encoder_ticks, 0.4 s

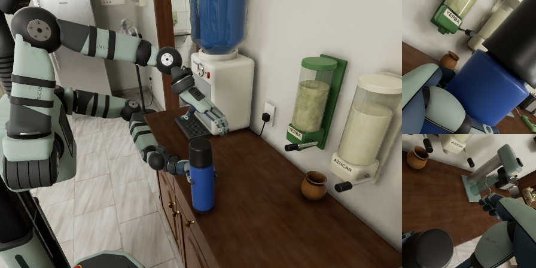R joints 167 -11 9 102 34 -42 40, 500 -222 321, -1 1 -100, 58 -82 -2, 81, tips 13 -31 89, 18 110 89, 3 110 91, -11 111 87. L joints 71 5 65 87 -39 31 -21, 497 -221 135, 6 -100 1, -100 -6 -1, 66, tips 13 2 104, 17 -80 107, 4 -75 105, -10 -76 102. Torso joints 749. Camera 263 -794 674, 32 79 -52, 92 -39 -3
3949,1924,2156,3214,2439,1567,2498,81,13,-31,89,18,110,89,3,110,91,-11,111,87,2859,2108,2791,3040,1608,2395,1809,66,13,2,104,17,-80,107,4,-75,105,-10,-76,102,749

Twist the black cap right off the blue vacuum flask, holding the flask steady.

3946,1922,2203,3216,2505,1565,2522,81,13,-31,89,18,110,89,3,110,91,-11,111,87,2858,2108,2790,3039,1607,2394,1809,52,12,-41,100,16,-59,108,3,-59,102,-10,-67,102,750
